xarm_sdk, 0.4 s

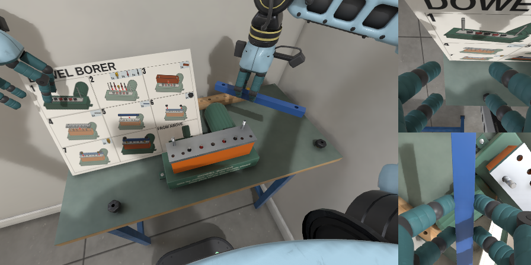R 439 -254 1001, 1 0 -100, -72 69 0, 12, tips 19 -14 130, 19 14 131, -19 14 130, -19 -14 130. L 509 239 1055, 0 0 -100, 0 -100 0, 45, tips 19 30 131, 19 -30 131, -19 -30 131, -19 30 131. Base. Head -17 52. Camera 125 -23 1295, 59 -18 -79, -29 -96 0
right.set_servo_cartesian([438.7, -254.5, 1000.5, -179.7, 0.3, -133.7])
right.set_gripper_position(92)
right.move_thumb(18.6, -14.4, 130.1)
right.move_index(18.6, 13.9, 130.8)
right.move_middle(-18.6, 13.8, 130.4)
right.move_ring(-18.6, -14.4, 130.2)
left.set_servo_cartesian([509.4, 238.9, 1054.6, -180.0, 0.1, 0.0])
left.set_gripper_position(341)
left.move_thumb(18.6, 30.5, 131.1)
left.move_index(18.6, -30.5, 131.3)
left.move_middle(-18.6, -30.5, 131.3)
left.move_ring(-18.6, 30.2, 131.1)
base.move(0.0, 0.0, 0.0)
head.move(-16.9, 51.9)

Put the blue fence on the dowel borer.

right.set_servo_cartesian([390.7, -126.5, 1009.0, -180.2, 0.0, -99.2])
right.set_gripper_position(0)
right.move_thumb(18.6, -0.4, 124.2)
right.move_index(18.6, -8.7, 119.5)
right.move_middle(-18.6, -7.8, 120.2)
right.move_ring(-18.6, 7.2, 120.1)
left.set_servo_cartesian([509.5, 239.5, 1054.5, -180.0, 0.1, 0.0])
left.set_gripper_position(340)
left.move_thumb(18.6, 30.4, 130.3)
left.move_index(18.6, -30.8, 131.4)
left.move_middle(-18.6, -30.8, 131.4)
left.move_ring(-18.6, 30.9, 131.4)
head.move(-16.8, 52.0)
